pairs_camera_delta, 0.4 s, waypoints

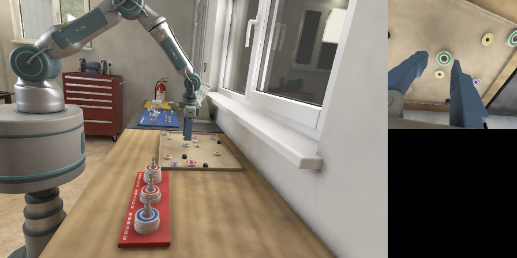R -35 23 997, -11 92 37, -12 -38 92, 51. Base. Camera 1156, 9 -96 -27

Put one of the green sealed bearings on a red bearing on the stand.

position x=+0 y=+12 z=+8 rotation rx=+0.4 ry=+0.1 rz=-0.3 grip=+1 | base forward=+0 left=+0 turn_left=+0.0
